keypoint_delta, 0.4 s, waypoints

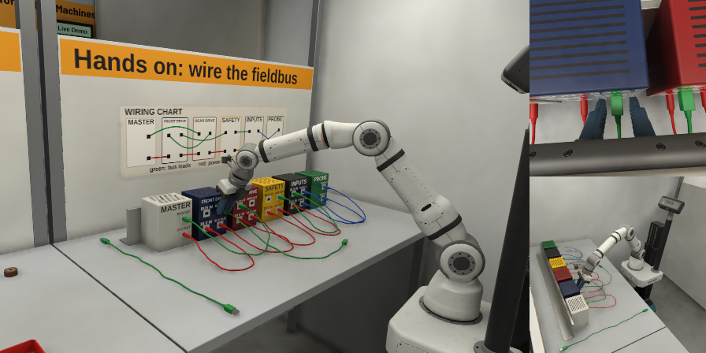R -112 409 1323, -34 88 33, 68 -1 73, 30. Base. Camera 510, 1 21 98, 100 -6 0

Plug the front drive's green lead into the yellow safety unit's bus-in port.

R536471486499499497498499498 B500500500
